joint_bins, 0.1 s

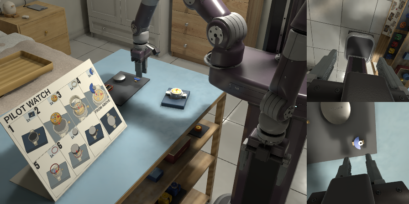R joints 105 54 18 81 0 28 -21, -52 -618 64, 0 1 -100, -99 -10 0, 36. L joints -23 22 30 114 0 14 22, 342 69 141, 0 0 -100, 0 -100 0, 94. Torso joints 818. Base. Camera 1075 197 827, -69 -46 -56, -55 83 0

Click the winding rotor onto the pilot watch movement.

128 133 125 121 127 132 130 97 128 128 128 128 128 128 128 255 128 128 128 128
